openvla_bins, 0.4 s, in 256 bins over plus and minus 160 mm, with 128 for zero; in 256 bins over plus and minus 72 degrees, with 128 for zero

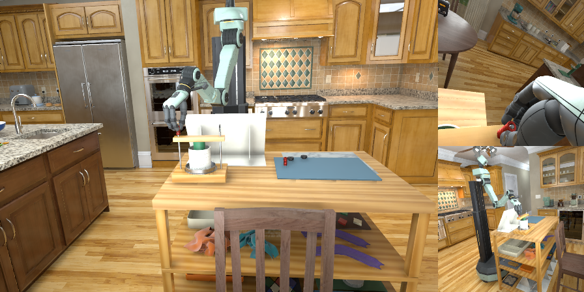R -185 -86 1282, 5 97 22, -65 20 -73, 9, tips 19 42 148, 31 70 149, 8 69 149, -14 51 68. Base. Camera 496, -3 -96 -27

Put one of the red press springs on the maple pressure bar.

128 130 129 129 128 128 0 128 128 128 128 128 128 128 128 128 128 128 128 128 128 128
